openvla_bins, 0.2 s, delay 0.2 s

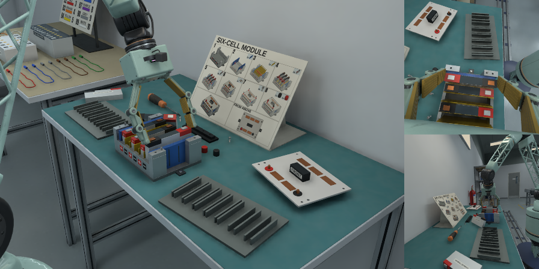R -94 -7 1207, 31 95 6, -78 29 -56, 147. Camera 668, 0 -89 -46

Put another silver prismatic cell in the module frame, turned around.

128 132 129 128 128 128 188
